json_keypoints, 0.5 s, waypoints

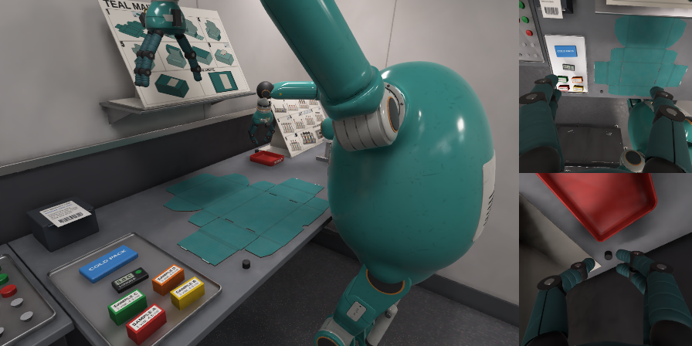R 620 -228 74, 23 -17 -96, 54 84 -2, 30, tips 0 -24 145, 12 23 147, -12 23 147. L 396 378 398, 1 1 -100, 0 -100 -1, 126, tips 0 75 145, 12 -74 147, -12 -74 147. Base. Camera -205 815 461, 58 -72 -38, -78 -62 0
{"right": {"points": [592.1, -207.5, 188.9, 606.6, -248.9, 74.4, 633.5, -206.9, 73.5], "thumb": [0.0, -23.9, 145.3], "index": [11.5, 22.9, 146.7], "middle": [-11.5, 23.2, 146.8]}, "left": {"points": [394.9, 377.5, 517.5, 395.6, 305.1, 397.2, 395.5, 451.2, 397.9], "thumb": [0.0, 75.1, 145.4], "index": [11.5, -74.1, 146.5], "middle": [-11.5, -74.1, 146.5]}, "base": [0.0, 0.0, 0.000]}

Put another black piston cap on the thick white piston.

{"right": {"points": [622.8, -224.2, 141.4, 636.9, -264.5, 26.6, 663.4, -223.1, 25.9], "thumb": [0.0, -23.6, 145.3], "index": [11.5, 23.0, 146.6]}, "left": {"points": [394.7, 377.5, 517.8, 395.5, 305.1, 397.4, 395.4, 451.2, 398.2]}}
